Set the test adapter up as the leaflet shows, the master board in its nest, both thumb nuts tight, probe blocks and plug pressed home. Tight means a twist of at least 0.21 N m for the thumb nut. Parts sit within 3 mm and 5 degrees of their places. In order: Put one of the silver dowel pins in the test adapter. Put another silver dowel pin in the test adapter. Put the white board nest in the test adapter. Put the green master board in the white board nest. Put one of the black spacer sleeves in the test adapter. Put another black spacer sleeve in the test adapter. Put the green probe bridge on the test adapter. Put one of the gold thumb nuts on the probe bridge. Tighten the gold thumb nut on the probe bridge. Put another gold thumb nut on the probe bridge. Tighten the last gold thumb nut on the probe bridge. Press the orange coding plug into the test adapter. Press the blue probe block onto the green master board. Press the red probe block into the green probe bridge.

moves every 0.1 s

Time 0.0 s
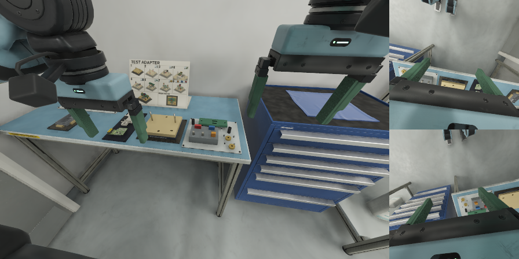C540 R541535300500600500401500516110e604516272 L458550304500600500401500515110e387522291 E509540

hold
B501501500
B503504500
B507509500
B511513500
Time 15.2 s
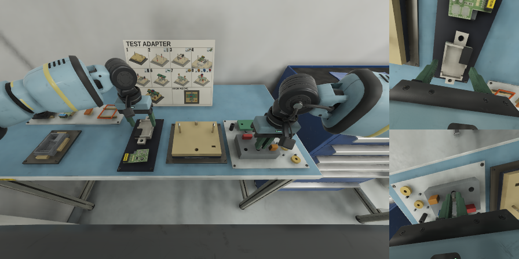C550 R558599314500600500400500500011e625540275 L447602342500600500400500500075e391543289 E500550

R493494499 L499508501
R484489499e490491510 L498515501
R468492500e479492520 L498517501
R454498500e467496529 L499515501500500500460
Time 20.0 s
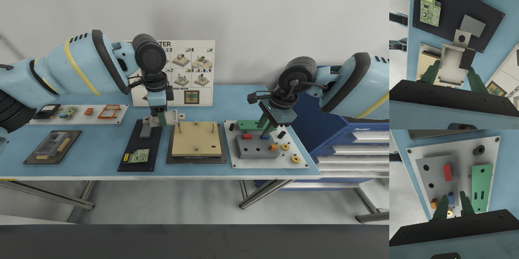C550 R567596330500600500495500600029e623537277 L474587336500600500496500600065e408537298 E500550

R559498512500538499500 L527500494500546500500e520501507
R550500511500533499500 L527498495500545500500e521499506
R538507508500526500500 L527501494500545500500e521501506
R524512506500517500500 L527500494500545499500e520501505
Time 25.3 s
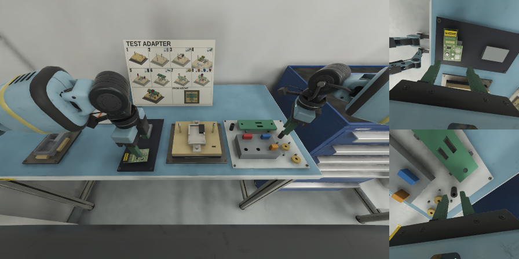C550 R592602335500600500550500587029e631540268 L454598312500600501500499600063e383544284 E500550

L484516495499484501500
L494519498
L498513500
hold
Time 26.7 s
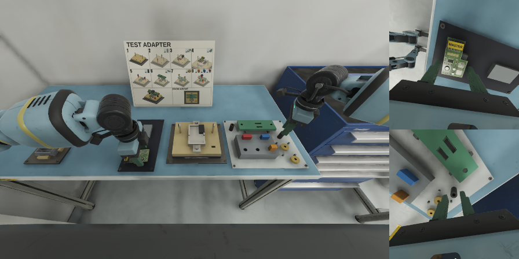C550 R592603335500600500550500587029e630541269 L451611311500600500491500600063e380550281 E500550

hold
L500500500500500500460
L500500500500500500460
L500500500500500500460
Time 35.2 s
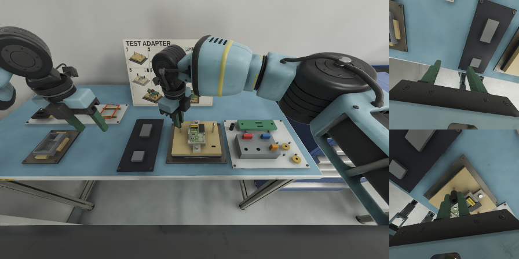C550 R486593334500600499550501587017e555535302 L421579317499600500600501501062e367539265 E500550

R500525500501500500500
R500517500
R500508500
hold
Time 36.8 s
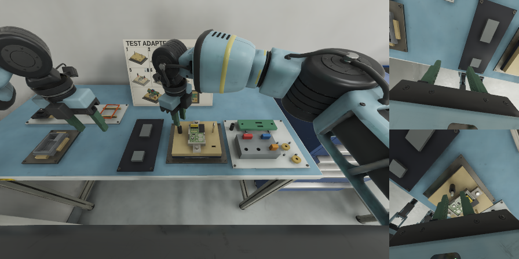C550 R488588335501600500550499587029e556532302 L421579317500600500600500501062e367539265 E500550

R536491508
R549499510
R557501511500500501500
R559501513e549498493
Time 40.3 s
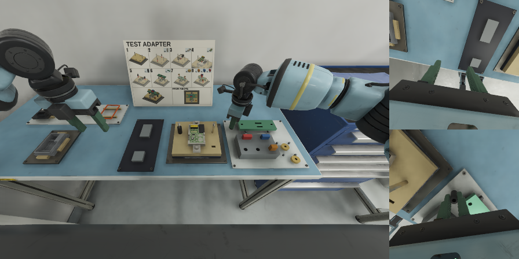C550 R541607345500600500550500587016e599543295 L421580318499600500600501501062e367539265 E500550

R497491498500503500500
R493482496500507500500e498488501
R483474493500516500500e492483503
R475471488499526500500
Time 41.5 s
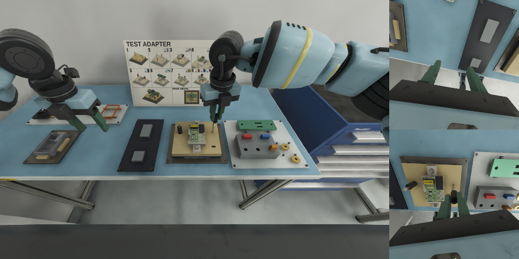C550 R519585334500600499597500526016e587530298 L421580318499600500600501501062e367539265 E500550

R500500500501500500500
hold
hold
hold
hold
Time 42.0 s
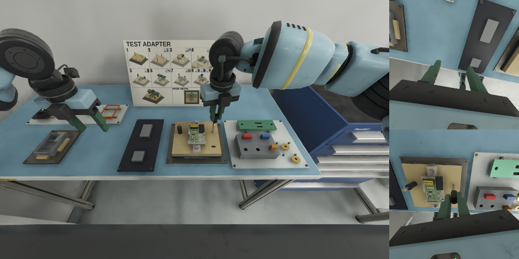C550 R519585334500600500597500526016e587530298 L421580318499600500600501501062e367539265 E500550

R499502500
R498504500
R498507500
R498509500
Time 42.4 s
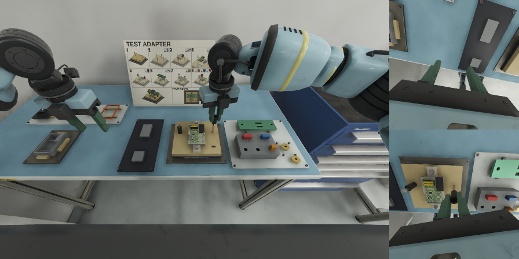C550 R518587334500600500597500526016e586530299 L421580318499600500600501501062e367539265 E500550

R499507500
R500503500
hold
hold
R500513500
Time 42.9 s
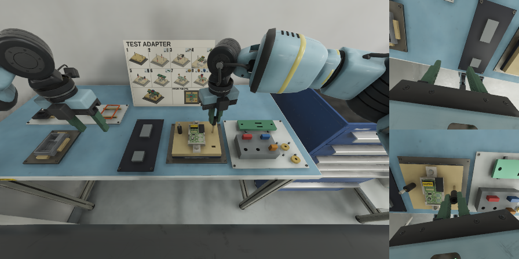C550 R518588334500600500597500526016e586531299 L421580318499600500600501501062e367539265 E500550

R501525501e500509501
R501529501
R500524501
R500518500
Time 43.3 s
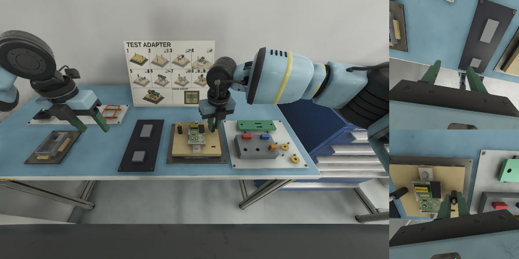C550 R519600335500600500597500526016e586537300 L421580318499600500600501501062e367539265 E500550

R500509500
hold
hold
R500502500499500500500
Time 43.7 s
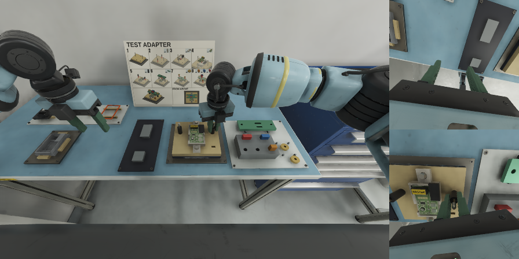C550 R518601335500600500597500526016e586538300 L421580318499600500600501501062e367539265 E500550

hold
hold
R500502500500500500515
R500502500500500500512
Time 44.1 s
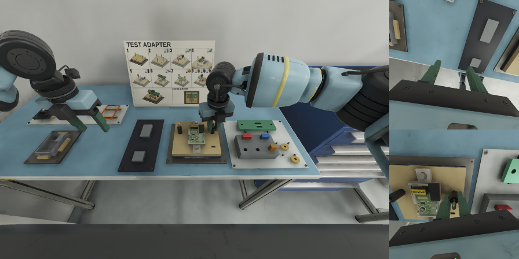C550 R519602335500600499597500526026e586538300 L421580318499600500600501501062e367539265 E500550

hold
hold
R500498499
R500489499
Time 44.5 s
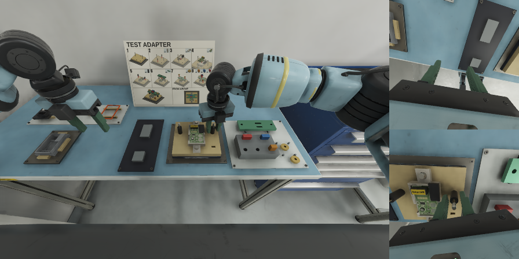C550 R519601334500600499597500526028e586538300 L421580318499600500600501501062e367539265 E500550

R500480500
R500473501
R501471501500501500536
R507475502500507500500
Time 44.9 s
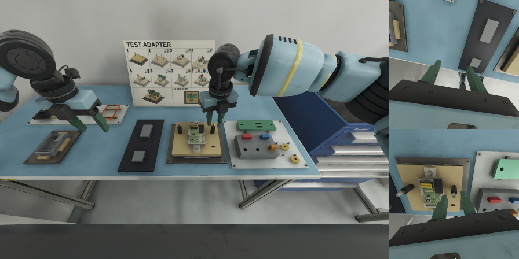C550 R519590335500600500597500524039e587533299 L421580318499600500600501501062e367539265 E500550

R515484504500516500500
R527497508500528500500
R537509511500538500500
R542516512500542500500e526503490
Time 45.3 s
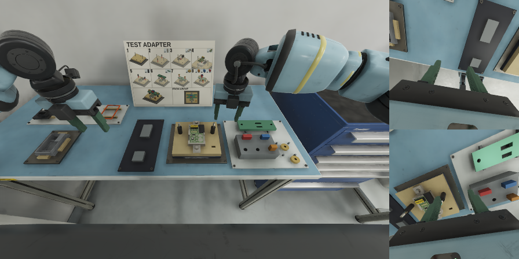C550 R532590339499600500597500478064e594532296 L421580318500600500600500501062e367539265 E500550

R542516512500543500500
R542515511500543500500
R542515511500543499500
R542516512500543499500
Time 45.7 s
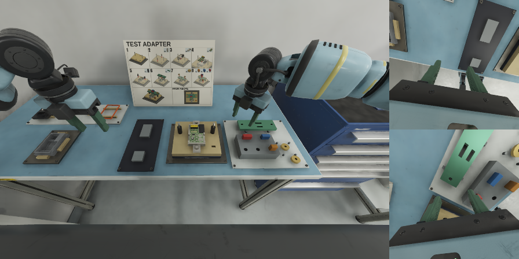C550 R550596343500600500563500423064e605533291 L421580318500600500600500501062e367539265 E500550

R541515512500543500500
R540514512500542500500
R537514511500538500500e512504492
R526514507500527499500
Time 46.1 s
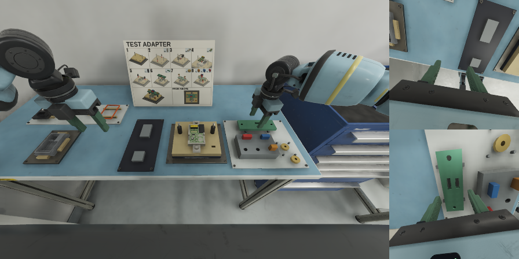C550 R567603348500600500508500400064e612537287 L421580318499600500600501501062e367539265 E500550

R514512504500515499500
R506507501500506500500
hold
hold
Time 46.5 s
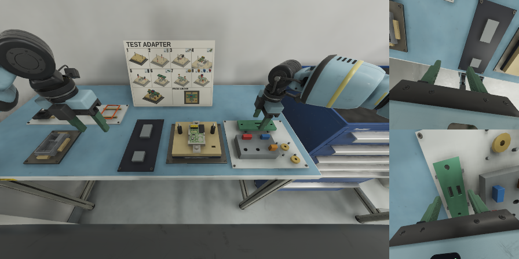C550 R570605349500600500499500400064e613538286 L421580318499600500600501501062e367539265 E500550

R499500500
hold
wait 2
R499500500
hold
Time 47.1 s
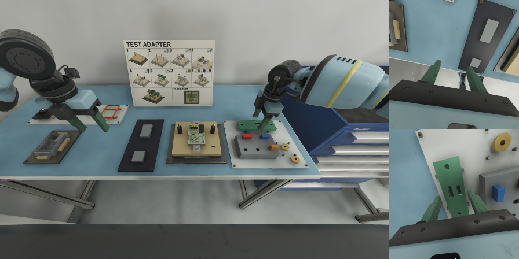C550 R569605349500600500500500400064e613538286 L421580318499600500600501501062e367539265 E500550

hold
hold
R500506500
R499512499
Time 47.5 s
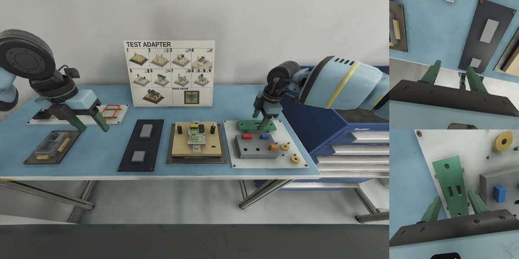C550 R569607349500600500500500400064e613538286 L421580318499600500600501501062e367539265 E500550

R499514499
R500511500
R501506500
R500502500
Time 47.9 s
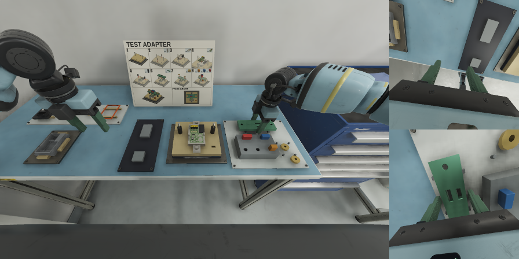C550 R569611349500600500500500400064e612541287 L421580318499600500600501501062e367539265 E500550

hold
R500500500500500500460
R500500500500500500460
R500500500500500500460
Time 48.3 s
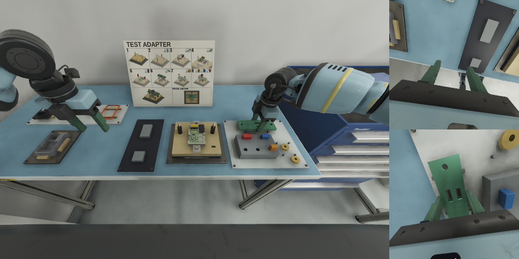C550 R569611349500600500500500400054e612541287 L421580318499600500600501501062e367539265 E500550

R500500500500500500490
R500498500500500500490
R500493500500500500490
R500491501
hold
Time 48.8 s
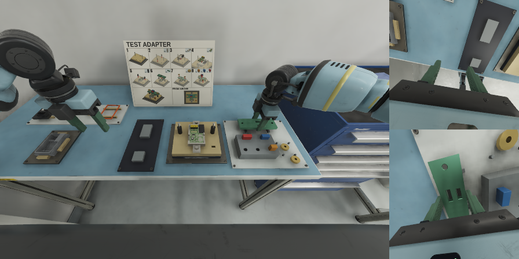C550 R569609349500600500500500400054e612540287 L421580318499600500600501501062e367539265 E500550

R500498500
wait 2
R500486499
R500472499
R496458499
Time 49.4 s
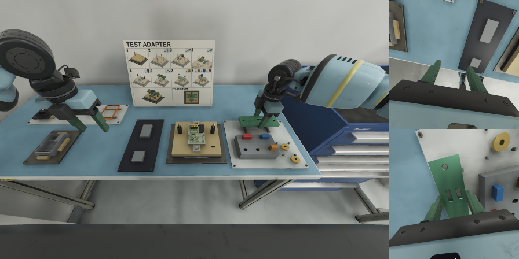C550 R569603349500600500500500400054e613537286 L421580318499600500600501501062e367539265 E500550

R492454498500498500500
R486466497500485499500e493483503
R481482496500470499500e491490505
R475493495500460500500e490497507
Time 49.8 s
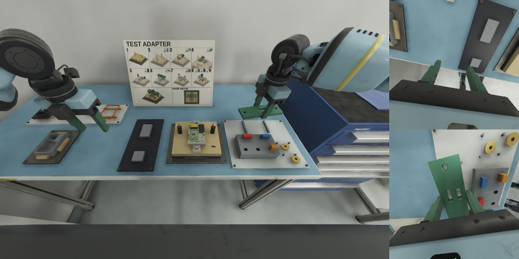C550 R564588347501600500523500403054e611530287 L421580317499600500600501501062e367539265 E500550

R471496494500456501500e488498508 Le500498500
R468498493500456500500
R465497493500455500500
R466500492500455500500
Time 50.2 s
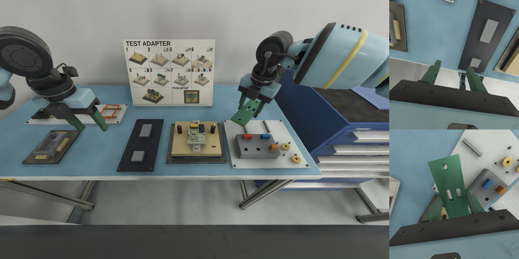C550 R550587344500600500579500439054e605530290 L421579317499600500600501501062e367538265 E500550

R467498493500455500500
R467498492500455500500
R467499492500455501500e481499509
R466499493500455501500
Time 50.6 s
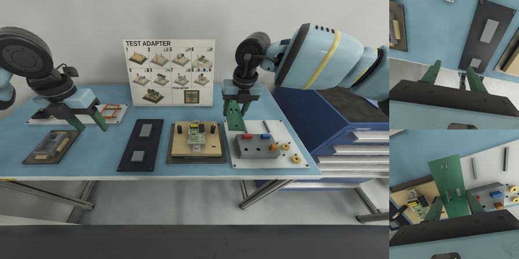C550 R535587341500600500600500504054e597530295 L421579317499600500600501501062e367538265 E500550

R466499494500455500500
R466500493500455500500
R466499492500455500500
R466498492500455500500
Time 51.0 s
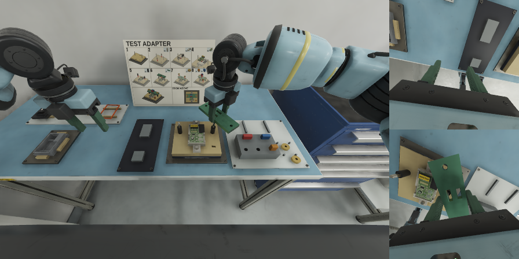C550 R520587338500600500575500567054e586531299 L421579317499600500600501501062e367538265 E500550

R466497493500455500500
R467498494500456500500e473499505
R469499494500459501500e475499504 Le499501499
R477503496500470501500
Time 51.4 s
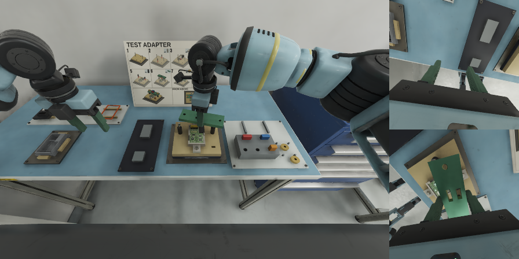C550 R505587336500600500518500598054e575533302 L421580318500600500600500501062e367539265 E500550

R487509497500482500500
R495504499500492500500
R499501499500497500500
R500499500
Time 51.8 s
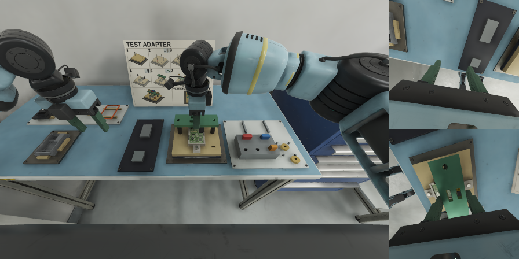C550 R502589335500600500500500600054e572534302 L421580318499600500600501501062e367539265 E500550

hold
hold
R501500500
R501502500
R500506500
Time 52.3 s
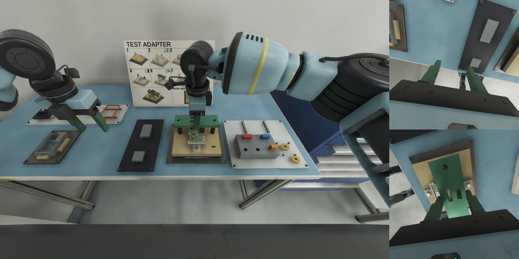C550 R502590335500600500500500600054e572534302 L421580318499600500600501501062e367539265 E500550

R499508500
R499506500
hold
hold
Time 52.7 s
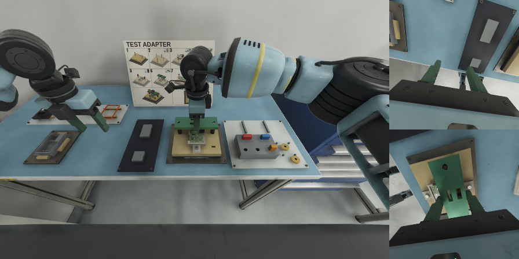C550 R502592335500600500500500600054e572536302 L421580318499600500600501501062e367539265 E500550

R500499500
R500501500
R500509500
R500516500
R500512500
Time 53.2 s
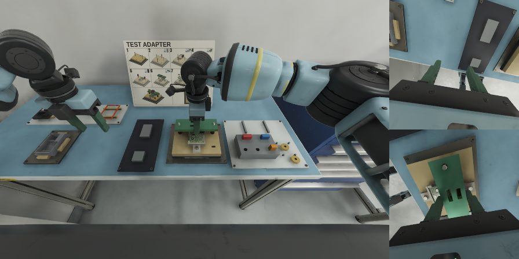C550 R502596335500600500500500600054e572538302 L421580318499600500600501501062e367539265 E500550

R500504500
hold
hold
R500503500500500500515
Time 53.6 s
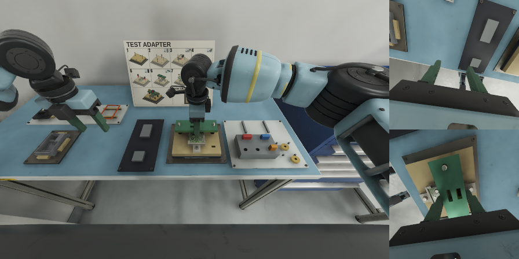C550 R502597335500600500500500600056e572538302 L421580318499600500600501501062e367539265 E500550

R500503500500500500510
hold
hold
R500498500
R500489500
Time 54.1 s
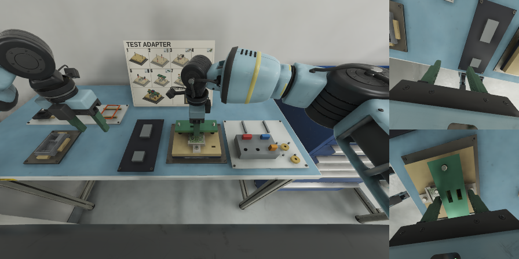C550 R502597335500600500500500600064e572538302 L421580318499600500600501501062e367539265 E500550

R501480500500499500476
R508478499500496500500
R519482497500491500500
R537493494500482500500
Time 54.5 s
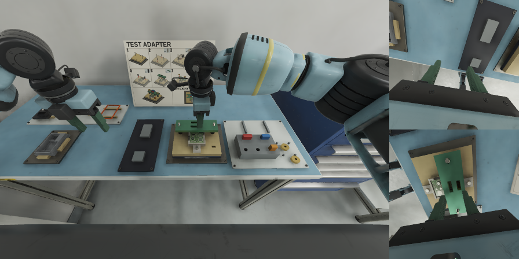C550 R506589334500600500493500600040e576534301 L422580318500600500600500501062e367539265 E500550

R553502492500474500500
R561505491500469500500
R561506490499468500500e554503479
R560507489499468500500
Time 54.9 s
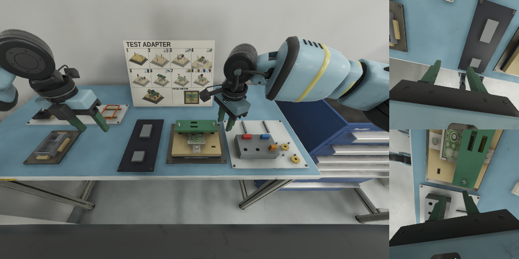C550 R531590330500600500451499587040e599535294 L421580318500600500600500501062e367539265 E500550

R560507489500468500500
R560506490500468499500
R562507490499468499500
R563507489499468499500e541504461
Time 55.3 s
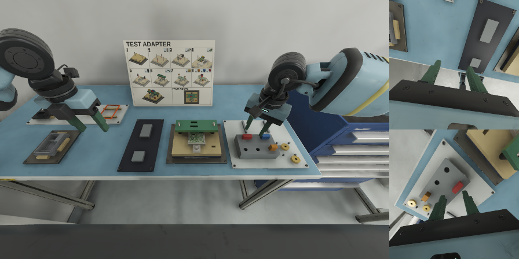C550 R558593326500600500416500554040e620539280 L421580318500600500600500501062e367539265 E500550

R563507489500468500500e537503459
R558507491500467500500e530504462
R549509493500468499500
R537515496500479499500
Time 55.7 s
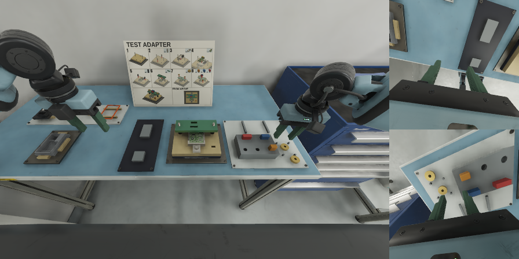C550 R583597322500600500400500508040e634541264 L421580318500600500600500501062e367539265 E500550

R525523498499491500500
R512525500
R504522500
R501513500
